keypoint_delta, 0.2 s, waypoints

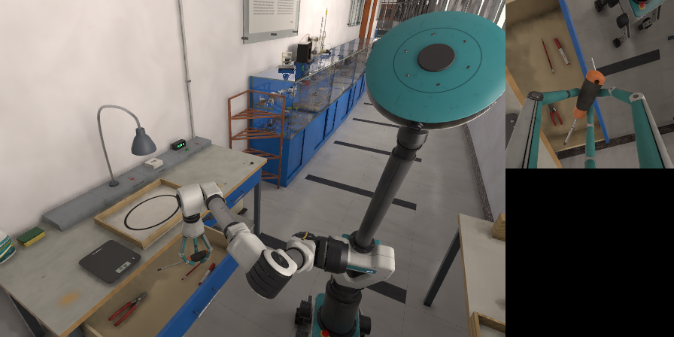R -204 836 770, 1 100 0, 22 0 -98, 28, tips 0 -26 198, 17 8 198, -14 10 198. Base. Camera 1778, 1 49 87, 100 -1 0

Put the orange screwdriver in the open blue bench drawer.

R473515505498499485500499517t499523493i497489498m508481494 B500500500
